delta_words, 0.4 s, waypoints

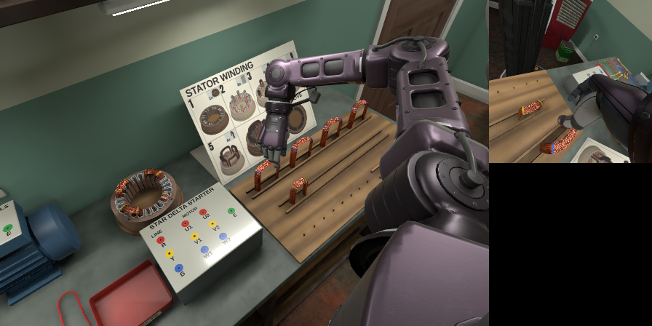R 69 519 479, 14 99 -2, -40 4 -92, 19, tips 12 17 104, 13 62 106, 5 37 62, -8 34 55, -18 33 50. Base. Camera 674, -3 74 67, 100 4 0

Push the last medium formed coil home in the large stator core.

R right 24 down 5 near 8 tipaway 1 ccw 28 open 1t500500500i500500500m500500499r499500500l500500500 B500500500
